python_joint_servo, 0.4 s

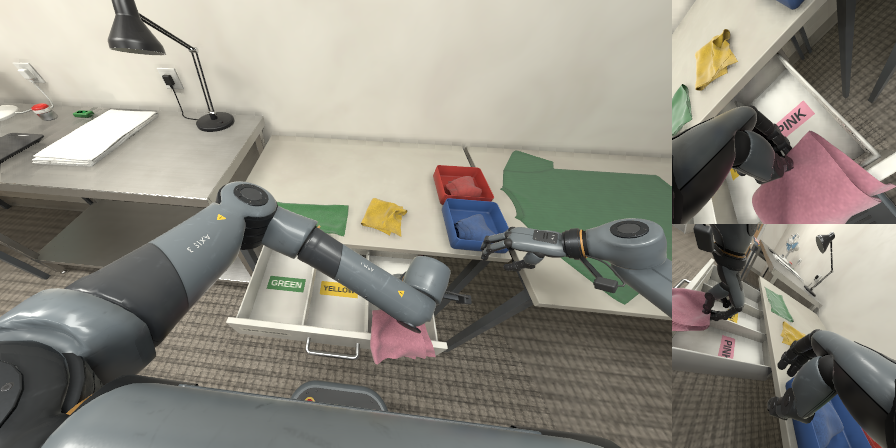R joints -4 78 -13 86 -51 59 94, 477 -380 908, 9 16 -98, 48 86 18, 42, tips 16 17 123, 26 76 125, 6 76 125, -13 40 67. L joints 75 12 -99 101 56 -77 111, 366 -148 802, -38 7 -92, -92 0 38, 0, tips 17 -41 123, 24 -56 125, 6 -55 124, -14 -42 56. Torso joints 673. Base. Head 6 50. Camera 127 8 1423, 64 7 -77, 10 -99 0
right.servo_j([-0.070, 1.353, -0.233, 1.499, -0.897, 1.023, 1.645])
right.gripper.move(0.042)
right.move_thumb(0.016, 0.017, 0.123)
right.move_index(0.026, 0.076, 0.125)
right.move_middle(0.006, 0.076, 0.125)
right.move_ring(-0.013, 0.040, 0.067)
left.servo_j([1.316, 0.203, -1.728, 1.754, 0.971, -1.350, 1.930])
left.gripper.move(0.000)
left.move_thumb(0.017, -0.041, 0.123)
left.move_index(0.024, -0.056, 0.125)
left.move_middle(0.006, -0.055, 0.124)
left.move_ring(-0.014, -0.042, 0.056)
torso.move(0.673)
base.move(0.000, 0.000, 0.000)
head.move(0.104, 0.874)

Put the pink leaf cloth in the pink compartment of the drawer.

right.move_thumb(0.016, 0.018, 0.124)
right.move_ring(-0.013, 0.040, 0.066)
left.servo_j([1.312, 0.208, -1.724, 1.731, 0.970, -1.334, 1.916])
left.move_thumb(0.020, -0.066, 0.111)
left.move_index(0.023, -0.042, 0.119)
left.move_middle(0.006, -0.044, 0.117)
left.move_ring(-0.013, -0.042, 0.056)
